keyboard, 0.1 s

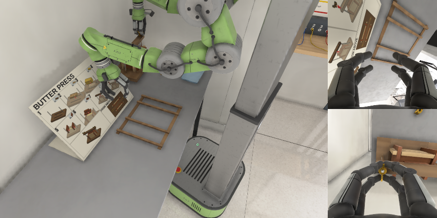R -138 651 1218, 0 100 0, -24 0 -97, 0, tips 19 -4 145, 18 9 145, -18 5 145, -18 -9 145. L -194 659 695, 26 96 -10, 97 -26 -2, 46, tips 18 30 146, 18 -31 147, -18 -31 146, -18 31 146. Base. Camera 819, 0 74 68, 100 0 0

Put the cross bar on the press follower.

-
